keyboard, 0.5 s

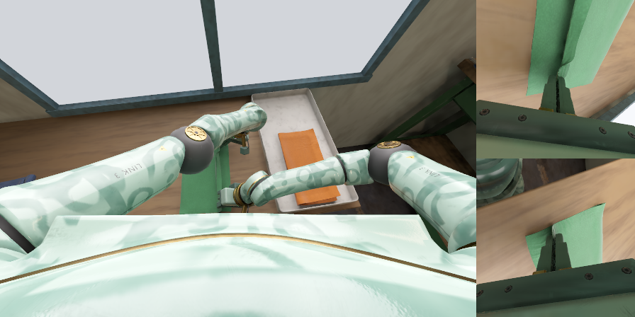R -59 622 123, -57 82 -4, -82 -57 -6, 3. L -74 621 364, -58 82 -1, -82 -57 -6, 2. Base. Head 0 64. Camera 1426, 0 90 44, 100 0 0

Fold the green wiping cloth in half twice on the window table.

R> d3 r2 l2 z16 L> d3 r1 w1 i1 e1 l2 z17
